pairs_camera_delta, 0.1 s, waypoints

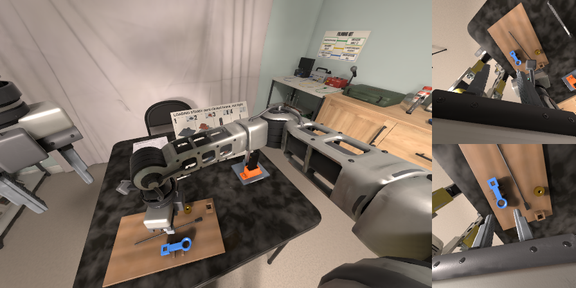R -118 207 390, 1 79 62, -7 -61 79, 36. L -239 70 225, 0 79 61, 56 -51 65, 50. Base. Camera 1282, 0 -79 -61

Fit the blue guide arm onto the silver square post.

R: position x=-11 y=+56 z=+24 rotation rx=-0.4 ry=-5.2 rz=-3.9 | L: position x=+1 y=+0 z=+0 rotation rx=+0.2 ry=+0.2 rz=+0.3 | base forward=+0 left=+0 turn_left=+0.0
